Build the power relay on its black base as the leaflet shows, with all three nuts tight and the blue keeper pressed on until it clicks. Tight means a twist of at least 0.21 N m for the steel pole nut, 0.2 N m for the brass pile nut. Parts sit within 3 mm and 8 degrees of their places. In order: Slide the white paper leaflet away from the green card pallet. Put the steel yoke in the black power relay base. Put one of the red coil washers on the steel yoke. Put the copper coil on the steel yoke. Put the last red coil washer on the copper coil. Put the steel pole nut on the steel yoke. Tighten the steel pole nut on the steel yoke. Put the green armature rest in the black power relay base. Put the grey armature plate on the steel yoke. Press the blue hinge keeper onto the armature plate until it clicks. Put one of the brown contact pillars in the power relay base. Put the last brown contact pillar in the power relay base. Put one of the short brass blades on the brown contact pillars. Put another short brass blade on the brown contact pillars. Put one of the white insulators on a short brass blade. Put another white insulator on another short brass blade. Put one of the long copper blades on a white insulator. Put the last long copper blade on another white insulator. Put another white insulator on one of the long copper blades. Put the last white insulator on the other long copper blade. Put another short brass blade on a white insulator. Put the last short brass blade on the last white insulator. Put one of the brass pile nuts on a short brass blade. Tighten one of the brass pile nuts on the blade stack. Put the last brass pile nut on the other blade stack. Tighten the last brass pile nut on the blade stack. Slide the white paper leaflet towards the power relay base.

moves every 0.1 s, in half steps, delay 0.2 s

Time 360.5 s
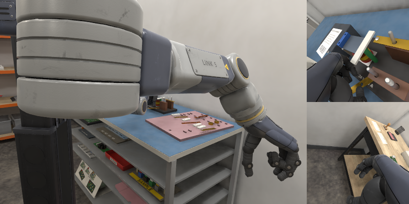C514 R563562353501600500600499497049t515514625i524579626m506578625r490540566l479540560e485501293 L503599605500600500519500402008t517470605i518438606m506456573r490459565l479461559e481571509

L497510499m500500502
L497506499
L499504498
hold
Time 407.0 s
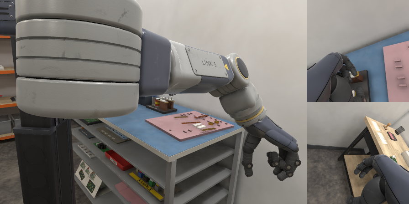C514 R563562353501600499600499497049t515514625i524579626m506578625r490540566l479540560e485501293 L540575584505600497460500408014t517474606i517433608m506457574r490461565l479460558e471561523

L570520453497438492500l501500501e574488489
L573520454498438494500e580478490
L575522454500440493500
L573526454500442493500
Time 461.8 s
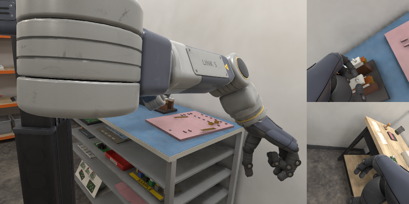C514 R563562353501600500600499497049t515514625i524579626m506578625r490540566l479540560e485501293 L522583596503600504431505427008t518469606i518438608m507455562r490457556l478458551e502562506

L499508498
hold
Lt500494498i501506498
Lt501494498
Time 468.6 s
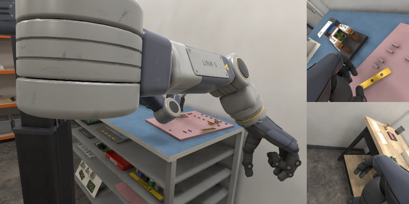C514 R563562352501600500600499497049t515514625i524579626m506578625r490540566l479540560e485501293 L541591559500600500533500406013t517473606i517433608m507457574r490460566l479461559e516564467

L513532508
L511540509500498500500e499500503
L508540509
L505534504
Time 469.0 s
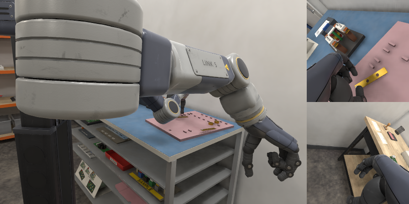C514 R563562352501600500600499497049t515514625i524579626m506578625r490540566l479540560e485501293 L543597561500600500534500406013t517473606i517433608m507457574r490460566l479461559e516564468

L503526501
L500514500
hold
hold
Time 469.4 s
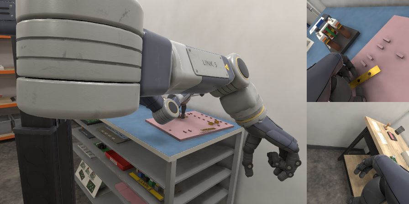C514 R563562352501600500600499497049t515514625i524579626m506578625r490540566l479540560e485501293 L544603561500600500534500406013t517473606i517433608m507457574r490460566l479461559e515565469

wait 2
L497502499
hold
L500502500
L500504500
hold
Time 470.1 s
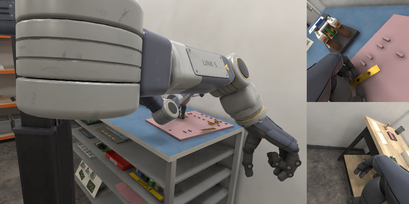C514 R563562352501600500600499497049t515514625i524579626m506578625r490540566l479540560e485501293 L544604561500600500534500406012t517473606i517434607m507457574r490460566l479461559e514565469

L497502499
Li500500501
hold
Lt500495500i500504501
hold
L498504501i500504500
Li501504500
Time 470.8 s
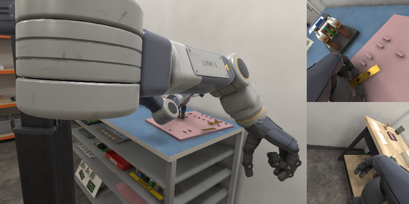C514 R563562352501600500600499497049t515514625i524579626m506578625r490540566l479540560e485501293 L544604561500600500534500406008t517469606i518436607m507457574r490460566l479461559e514566469

Li500504500
Lt500499500i500504501
Lt501498500i500499501
Lt501499499i500502499
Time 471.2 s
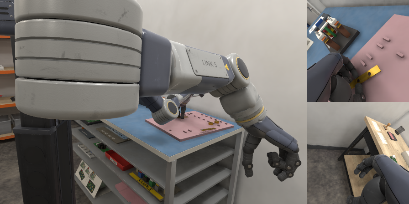C514 R563562352501600500600499497049t515514625i524579626m506578625r490540566l479540560e485501293 L544604561500600500534500406004t517467606i518439607m507457574r490460566l479461559e514565469

L499504498t501498499m500500498r500499498l500500498
Lt501497499i501504499m500500497r500500497
Lt500497499l501500497
Lm500500497r500500497l501499498
Lr500499498
hold
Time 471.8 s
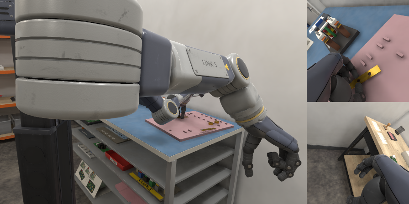C514 R563562352501600500600499497049t515514625i524579626m506578625r490540566l479540560e485501293 L544604561500600500534500406003t518467606i519440607m507457570r490460562l479460556e514566469

hold
L500480500500502500500
L500456500500508500500
L498432504500520500500t500497499i500505498r500500499l500500499
L495416511499530498500
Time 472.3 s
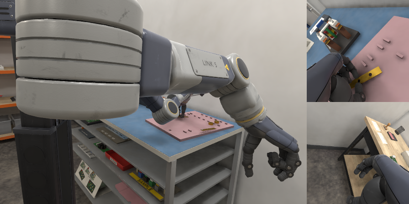C514 R563562353501600500600499497049t515514625i524579626m506578625r490540566l479540560e485501293 L545599561500600500531500405003t517467606i519440607m507457569r490459562l479460556e515565468

L491412518499538496500t501495498m500499499
L487416528499544496500
L485426542499548498500t501493497i501506498m500499498r500499498l500500499
L481436558499552498500
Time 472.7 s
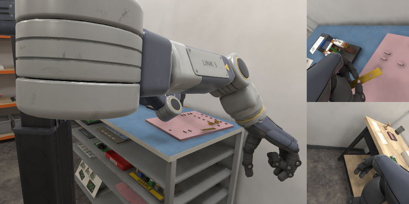C514 R563562352501600500600499497049t515514625i524579626m506578625r490540566l479540560e485501293 L543581565502600499504499400003t517467607i518441607m507456568r490459561l479460555e519561472

L476456572498552497500t501492496i501507497m500500497r500499498l500499498
L474474580498552497500t501490495i501508496r500499498
L472490584499552496500e493458594
L470498585501550497500t502489494i502509495m500500498r500499498l500499499
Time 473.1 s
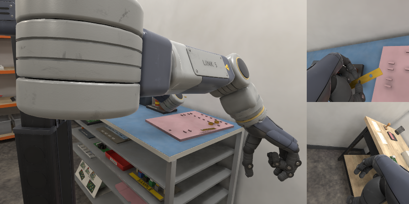C514 R563562352501600500600499497049t515514625i524579626m506578625r490540566l479540560e485501293 L539570580503600497465498406003t517467607i518442608m507456566r490458559l478459553e522552490

L470502585499548498500
L469506583498544497500
L470514578498538497500
L475522567499530498500
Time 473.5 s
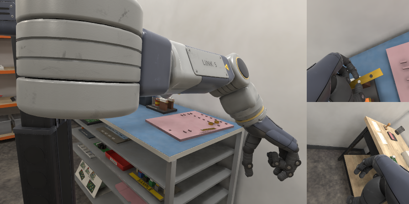C514 R563562353501600500600499497049t515514625i524579626m506578625r490540566l479540560e485501293 L532571602503600494431497428003t517467607i519442607m507456564r490457557l478458552e515542512

L482526546500518500500i501508496m500499499r499500499l500500499
L490526524
L497518507502500499500
L500506500
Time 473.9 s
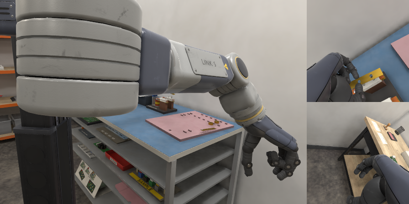C514 R563562353501600499600499497049t515514625i524579626m506578625r490540566l479540560e485501293 L529576611502600493423497436004t517467607i518442607m507455563r490457556l478458551e505536525

hold
hold
L497500499494496506500
L497504499488492511500
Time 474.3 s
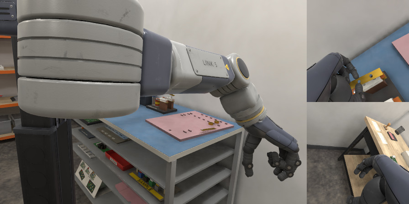C514 R563562353501600500600499497049t515514625i524579626m506578625r490540566l479540560e485501293 L529577611503600493423498436004t517467607i518442607m507455563r489457556l478458551e505537525

L497504499486490512500
L497502499488490511500
L497502499492494506500
L499502498
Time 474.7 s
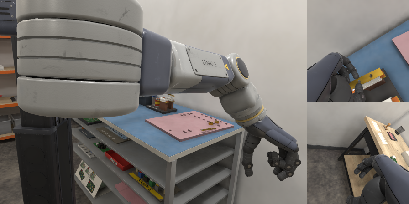C514 R563562353501600499600499497049t515514625i524579626m506578625r490540566l479540560e485501293 L529578611495598483429484431004t517467607i518442607m507455563r489457556l478458551e502533528

L499502498
hold
hold
hold
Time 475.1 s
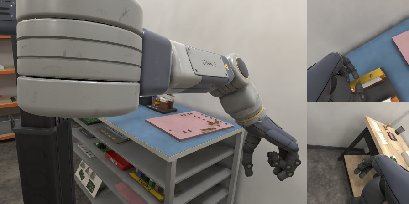C514 R563562353501600499600499497049t515514625i524579626m506578625r490540566l479540560e485501293 L529579611494598482429483431004t517467607i518442607m507455563r489457556l478458551e501532529

L499498498499498503500
L499500498501496509500
L497500499502498511500
Lt502488493i501507498
L497500499
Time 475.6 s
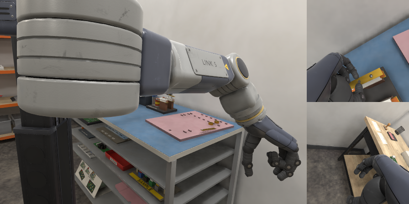C514 R563562353501600499600499497049t515514625i524579626m506578625r490540566l479540560e485501293 L529579611491598482431481430004t517467607i518442607m507455563r489457556l478458551e502532529

L496502498
L496504498
Li502508496
L499504498
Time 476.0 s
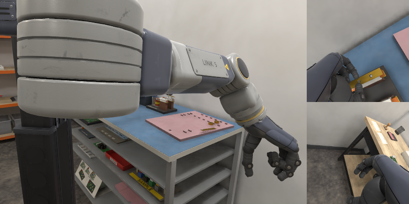C514 R563562353501600500600499497049t515514625i524579626m506578625r490540566l479540560e485501293 L529580611489598483431480430004t517467607i518441608m507455563r489457556l478458551e502532528

L498504497
L498504497
L499502498
L497504499
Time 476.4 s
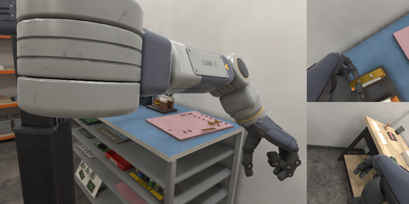C514 R563562353501600499600499497049t515514625i524579626m506578625r490540566l479540560e485501293 L529581611489598483431480430004t517467607i519441608m507455563r489457556l478458551e502533528

L496502498
L498504497
L499504498
hold
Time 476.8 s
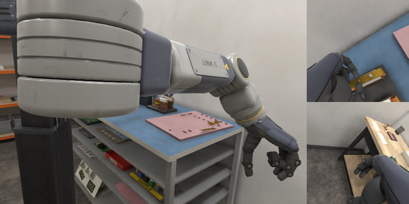C514 R563562353501600499600499497049t515514625i524579626m506578625r490540566l479540560e485501293 L529582611489598483431480430004t517466607i519441608m507455563r489457556l478458551e502533528

hold
L496500498
Lt501492496i500507497
Lt500497499i500503499
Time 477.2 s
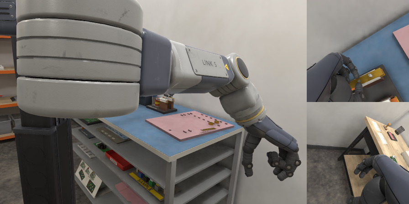C514 R563562353501600499600499497049t515514625i524579626m506578625r490540566l479540560e485501293 L529583611489598483431480430004t517467607i519441608m507455563r489457556l478458551e501533528

L499498498t500501500i500499500
Lt500502500i500498500
Lt500504500i500496500
Lt500505500i500495500
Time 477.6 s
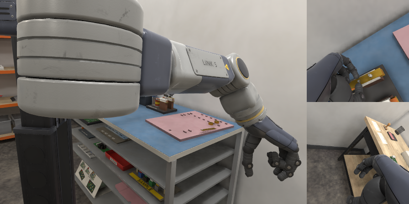C514 R563562353501600499600499497049t515514625i524579626m506578625r490540566l479540560e485501293 L529583611489598483431480430004t517467607i519441608m507455563r489457556l478458551e501533528

Li499492500m500501505r500501502l501502502
Li499495500m500501506r500502506l500501503
L498494497i499498500m500500506r500501505l501502505
L498474497500498500500m499500506r500501503l500501503
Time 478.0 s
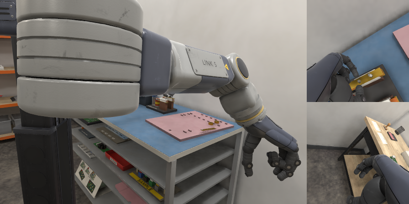C514 R563562353501600499600499497049t515514625i524579626m506578625r490540566l479540560e485501293 L529583611489598483431480430012t517472607i519434608m507456565r490458557l478459552e501533528

L502454492500494500500m499501505r500500502l501502503
L513448465502488499500m500501504r500500502l501501503e546508464
L526458432503480498500
L539480407503472498500m500500501r500500502
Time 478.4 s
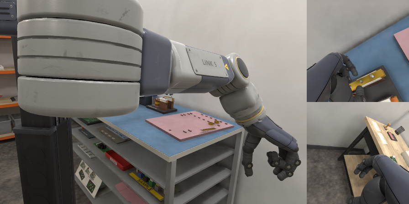C514 R563562353501600499600499497049t515514625i524579626m506578625r490540566l479540560e485501293 L529576610490598483434480428013t517473607i518434608m506456573r490459562l478461556e506534525

L544498393503468498500r500500502l500500501
L542510390504466499500
L539516389504462499500e532558382
L541518393504460499500r500501501l500499501
